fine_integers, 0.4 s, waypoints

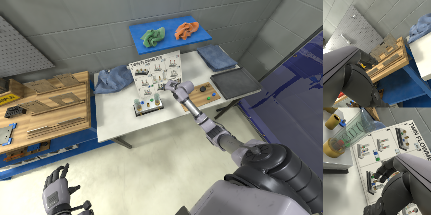R 578 -417 912, 26 -26 -93, 91 40 15, 61, tips 15 9 124, 24 85 125, 5 85 125, -11 40 66, -27 38 59. L 433 322 1016, 48 6 -88, -88 8 -47, 96, tips 15 12 123, 26 -105 124, 5 -106 125, -16 -106 122, -40 -102 103. Base. Head -39 62. Camera 210 -40 1614, 36 -29 -88, -63 -78 0
57786,-41720,91240,15443,22986,-978,6063,1498,914,12435,2393,8464,12517,500,8488,12525,-1130,3999,6578,-2707,3771,5923,43311,32151,101627,-18499,19758,-4056,9600,1504,1198,12309,2592,-10543,12443,500,-10620,12530,-1612,-10634,12168,-3973,-10203,10318,0,0,0,-6791,10837

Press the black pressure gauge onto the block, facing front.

57781,-41711,91225,15439,22971,-996,6085,1505,895,12434,2400,8480,12518,500,8503,12527,-1148,4023,6572,-2709,3765,5922,43336,32156,101649,-18498,19752,-4050,9600,1500,1197,12309,2592,-10542,12444,500,-10619,12530,-1612,-10633,12168,-3972,-10202,10318,162,-54,-107,-6786,10835
